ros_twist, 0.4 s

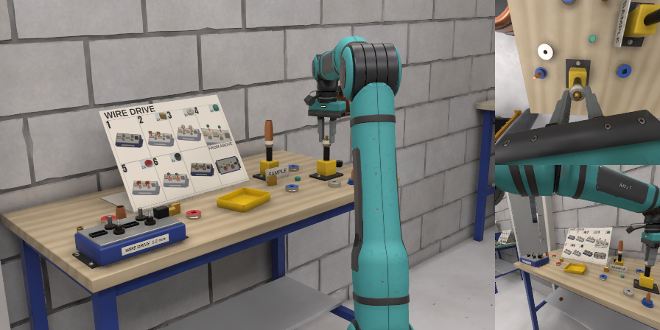R 716 -298 125, 0 0 -100, 87 50 0, 25. Camera -772 703 517, 87 -42 -26, -44 -90 -3

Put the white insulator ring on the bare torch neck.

twist: {linear: {x: 0.001, y: 0.000, z: 0.002}, angular: {x: 0.01, y: 0.01, z: 0.00}}
gripper: {position: 0.038}
